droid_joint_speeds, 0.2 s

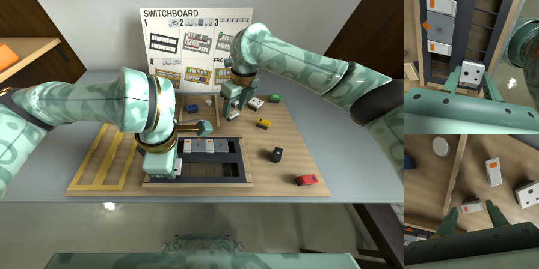R joints 99 26 -78 90 126 -123 -108, 569 -113 851, -1 0 -100, 55 -84 0, 60. L joints 95 26 -75 135 138 -132 -114, 354 78 867, 1 0 -100, -100 1 -1, 44. Torso joints 177. Base. Head 0 54. Camera 215 0 1198, 58 0 -81, 0 -100 0

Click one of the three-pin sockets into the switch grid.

[-0.06, 0.01, 0.00, 0.02, -0.07, 0.04, -0.02, 0.46, -0.15, 0.00, -0.05, 0.01, -0.17, -0.02, -0.02, 0.68, 0.000, 0.000, 0.000, 0.00, 0.00, 0.00]
